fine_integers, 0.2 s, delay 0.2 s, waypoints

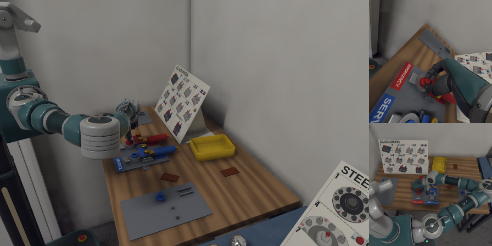R 398 -114 944, 7 3 -100, 25 97 5, 14, tips 15 31 125, 24 60 126, 6 60 126, -10 42 56, -22 41 51. Base. Camera 51 -1087 1530, 49 74 -46, 83 -56 -1
39764,-11446,94381,3846,30539,591,1377,1506,3096,12486,2365,5952,12580,618,5993,12616,-971,4246,5583,-2187,4147,5103,0,0,0

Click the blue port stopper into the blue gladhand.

38824,-18736,96937,3842,30514,603,2657,1500,2596,12445,2365,6752,12480,618,6793,12516,-968,4039,6344,-2093,3848,5542,11,-12,2
